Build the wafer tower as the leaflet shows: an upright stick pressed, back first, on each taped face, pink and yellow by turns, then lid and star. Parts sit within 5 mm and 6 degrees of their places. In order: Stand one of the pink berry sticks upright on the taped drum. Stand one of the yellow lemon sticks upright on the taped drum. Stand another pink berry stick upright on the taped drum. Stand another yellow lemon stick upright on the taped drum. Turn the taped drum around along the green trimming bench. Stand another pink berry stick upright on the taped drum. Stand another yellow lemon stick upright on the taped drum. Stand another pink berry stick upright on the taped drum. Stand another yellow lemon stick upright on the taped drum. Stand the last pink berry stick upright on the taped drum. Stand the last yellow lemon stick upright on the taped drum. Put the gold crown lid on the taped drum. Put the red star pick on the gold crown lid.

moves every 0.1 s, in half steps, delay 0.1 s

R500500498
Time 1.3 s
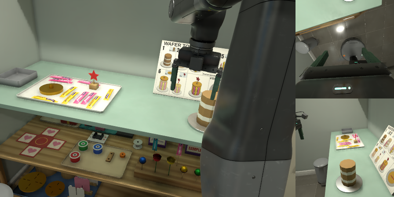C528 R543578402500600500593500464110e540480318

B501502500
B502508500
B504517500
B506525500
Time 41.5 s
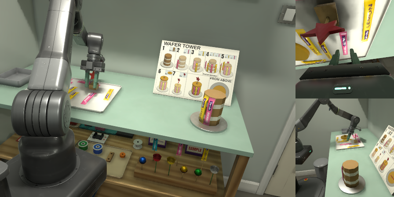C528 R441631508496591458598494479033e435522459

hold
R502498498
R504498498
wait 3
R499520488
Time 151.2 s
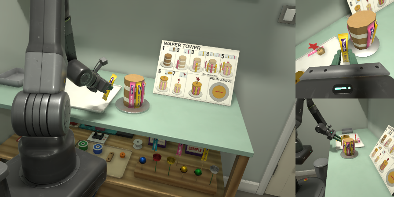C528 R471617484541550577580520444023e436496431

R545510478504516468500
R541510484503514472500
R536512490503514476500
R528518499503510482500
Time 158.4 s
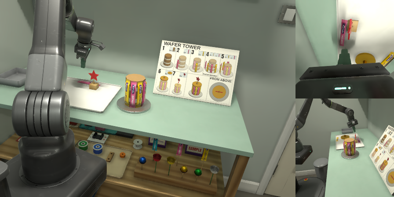C528 R424617539486597522493521402000e429512449

R482530535475520489500
R487534525479520489500
R489534517483516489500
R494536508488512491500
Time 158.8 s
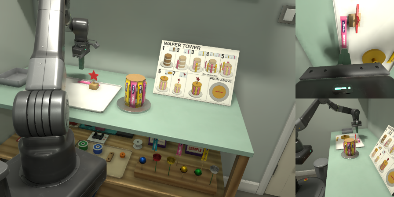C528 R420624546496600505479504402000e424526460

R498534504492508494500
R500522502
R500508500
hold
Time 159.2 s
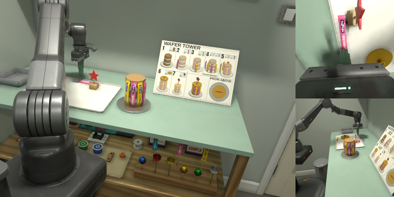C528 R419630548500600500475500403000e422532464

hold
hold
R498526498
R496552498
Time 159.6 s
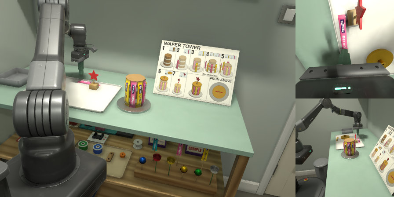C528 R419632548500600500475500403000e422533464

R496550498
R500530498
R502514498
R500508498
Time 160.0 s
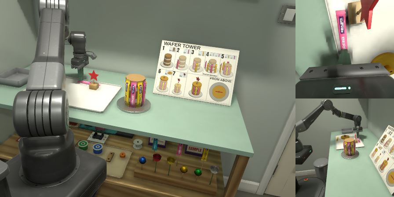C528 R418640548500600500475500403000e421537466

R494504498
R486504501
R476504501
R470504501
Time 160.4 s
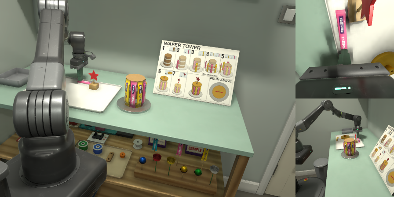C528 R416640548500600500475500403000e420538466

R464502504
R460502504
R458502502
R460496498
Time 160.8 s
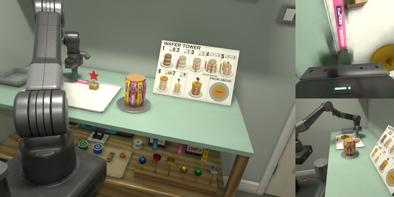C528 R407641549500600500475500403000e415541467

R460496496
R458496498
R460498498
R464498496
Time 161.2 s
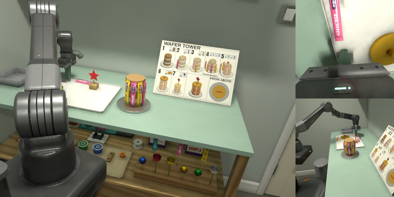C528 R398641549500600500475500403000e410543466

R468496498
R474496497
R482498499
R488498499
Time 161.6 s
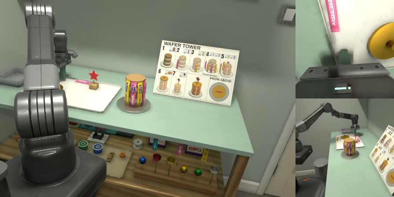C528 R392641549500600500475500403000e407544465

R494498498
R500494498
R502482498
R502472498500502500533
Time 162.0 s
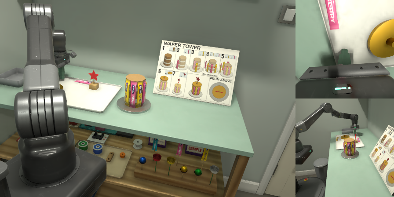C528 R391640549500600500475500403000e407544465

R506470496500502506500
R512474493501500514500
R526476493501500520500
R534478492501502524500
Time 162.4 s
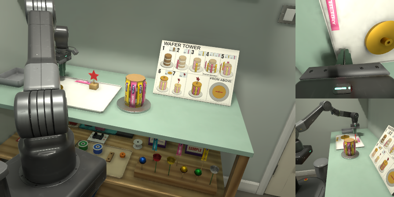C528 R394634548491600500474498403025e412538464

R542482492501502528500
R546486492501502530500
R544488492501502530500
R540490490501500528500
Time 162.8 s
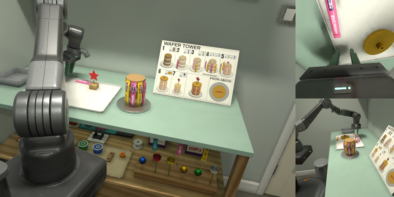C528 R403631547470595502474493404033e423531463

R534494492501500522500
R526498495499500516500
R514498495498500510500
R506500496
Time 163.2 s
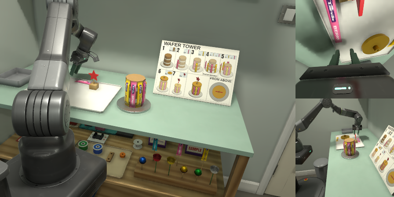C528 R409631546457590501475490404033e430530464

R502498496
hold
hold
hold
R514502499499500486467
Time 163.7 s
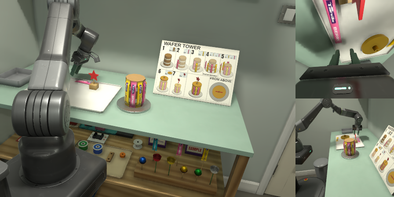C528 R409631546457590501475490404033e431530464

R524506501497500470500
R528506501496498464500
R530506499496498462500
R530504497496500462500
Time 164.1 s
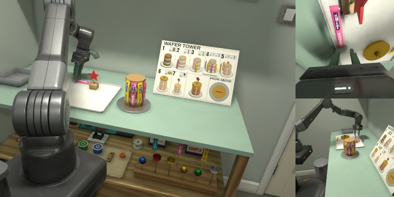C528 R415633546481598498474493404017e426532464

R530502497496500462500
R532502496496498462500
R530504497496498462500
R530504497494498462500
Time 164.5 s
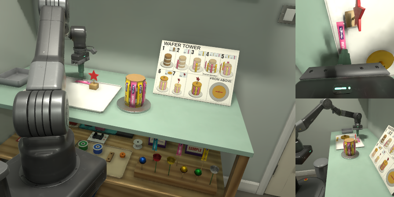C528 R421634546509599495473498404000e420535465

R528504497494498466500
R522514497499500480500
R514522495
R510522494500500498500
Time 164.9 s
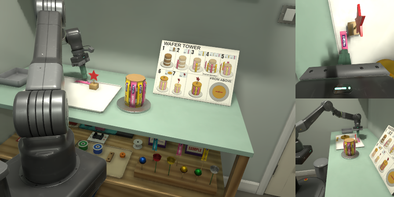C528 R426637546525597493473500404000e418540467

R506518496
R504514498
R504508498
R504504498
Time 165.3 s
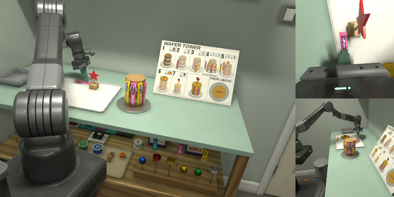C528 R427640546525597493473500404000e418541468

R502504498
R496504498
R486504501
R478502503
R472502501
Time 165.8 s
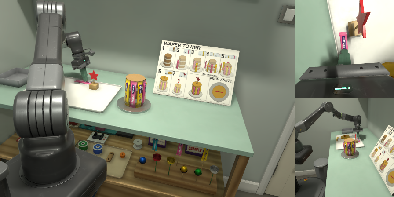C528 R424640546525596493473500404000e416543468

R470504501
R470502499
R470502499
R470502495
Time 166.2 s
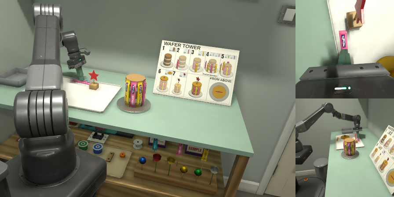C528 R419640547525596493473500404000e413545468

R470502493
R470502491
R470502491
R470502491
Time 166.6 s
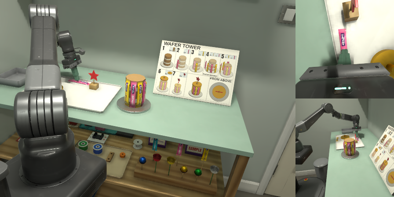C528 R412640546526596493473500404000e409545467

R470502491
R470502493
R470502495
R472502495
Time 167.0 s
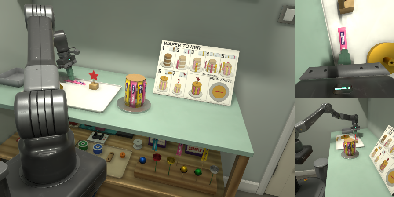C528 R405640545526596493473500404000e406546466

R478502497
R484502499
hold
R498498498
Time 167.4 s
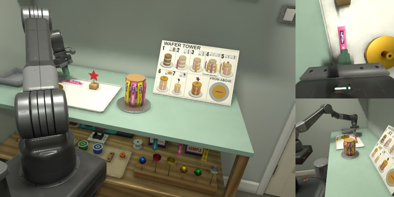C528 R401640545526596493473500404000e404548466

R500488498
R500478498500500504533
R508474498503500516500
R514482497505502530500
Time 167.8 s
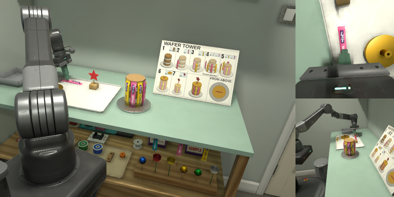C528 R401637545520598493474499404000e406544465

R516486497506502536500
R512488499504502538500
R512488499504502538500
R514488497506502536500
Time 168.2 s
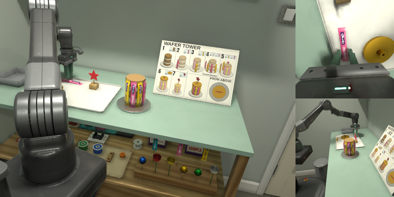C528 R404635545496600496473495404033e416535464

R514486495506502536500
R512486495504502538500
R514484497504502538500
R514484497506502534500
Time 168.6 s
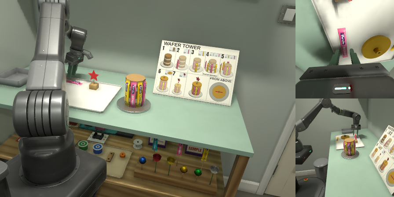C528 R406633545469595500473491404033e427530463

R508488498503502522500
hold
hold
hold
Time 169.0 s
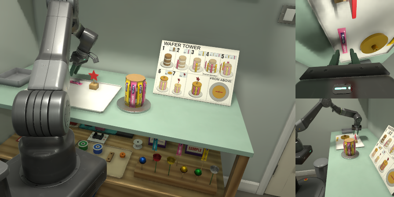C528 R408631545457590502473489404033e430529463

R506480498502498500500
R512464497504498500500
R522474495
R526496495498500500500
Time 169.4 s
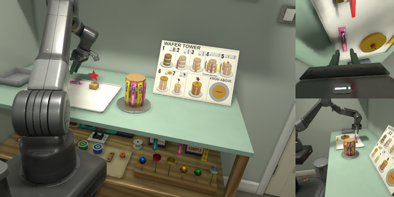C528 R409627545457590503474491404033e432526461

R514516495
R498524496
R492518496500498500500
R498508498
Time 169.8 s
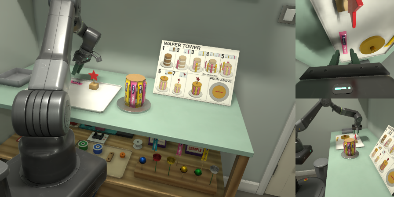C528 R411630544457590502474490404033e432528463

hold
hold
R500498498
hold
R500502498
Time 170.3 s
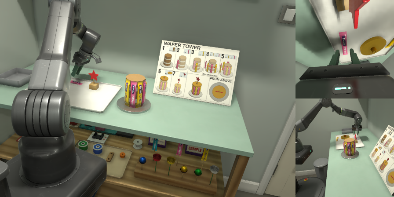C528 R411631544457590502475490404033e432529463

R492520500
R482538501
R480538501500502500500
R486528499
